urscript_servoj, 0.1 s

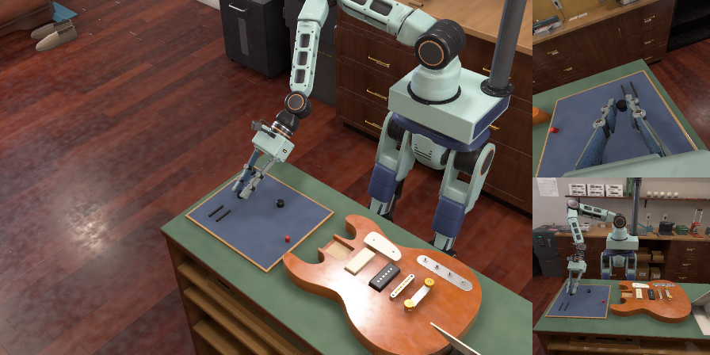R joints 85 72 55 120 5 -27 107, 568 -257 911, 80 -7 -59, -9 -100 -1, 21. Torso joints 430. Base. Camera 1390 715 2097, -51 -54 -67, -68 73 -7
servoj([1.4759, 1.2562, 0.9563, 2.0943, 0.0844, -0.4756, 1.8668])
rq_move(216)
set_torso([0.430])
set_base([0.000, 0.000, 0.0000])

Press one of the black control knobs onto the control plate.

servoj([1.4797, 1.2431, 0.9632, 2.0990, 0.0911, -0.4698, 1.8691])
rq_move(235)
